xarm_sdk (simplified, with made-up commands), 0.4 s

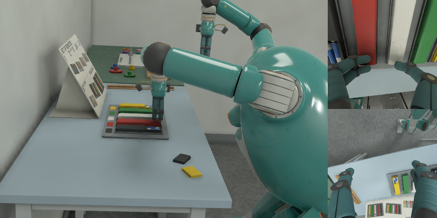R 283 -421 230, 0 0 -100, 0 100 0, 126, tips 0 -75 146, 12 74 147, -12 74 147. L 440 -171 37, 2 -14 -99, 17 -97 14, 47, tips 0 33 130, 12 -31 131, -12 -31 131. Base. Camera 255 1369 537, 10 -95 -29, -99 -12 6
right.set_servo_cartesian([283.1, -420.6, 229.6, -179.9, 0.0, -180.0])
right.set_gripper_position(850)
right.move_thumb(0.0, -74.9, 145.6)
right.move_index(11.5, 73.6, 146.7)
right.move_middle(-11.5, 73.6, 146.7)
left.set_servo_cartesian([439.6, -171.2, 36.8, 171.9, 0.1, 10.1])
left.set_gripper_position(320)
left.move_thumb(0.0, 33.1, 129.7)
left.move_index(11.5, -31.4, 130.6)
left.move_middle(-11.5, -31.5, 131.1)
base.move(0.0, 0.0, 0.0)

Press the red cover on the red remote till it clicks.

right.set_servo_cartesian([283.0, -420.6, 229.6, -179.9, 0.0, -180.0])
left.set_servo_cartesian([454.0, -169.0, 27.8, 170.0, 0.0, 10.0])
left.move_thumb(0.0, 32.5, 129.7)
left.move_index(11.5, -31.7, 130.7)
left.move_middle(-11.5, -31.6, 131.0)
base.move(0.0, -0.2, 0.0)
